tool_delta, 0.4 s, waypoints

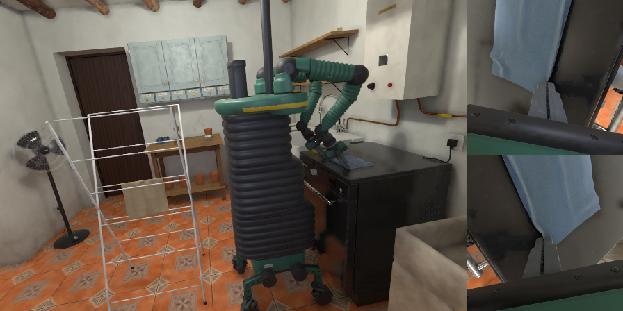R 591 473 1211, 54 84 -1, 84 -54 -1, 2. L 553 473 1452, 56 83 8, -82 56 -12, 2. Base. Camera 1340, -3 27 96, 99 10 0

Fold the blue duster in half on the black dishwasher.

R499497500501500500516 L499503500500500500518 B500500500
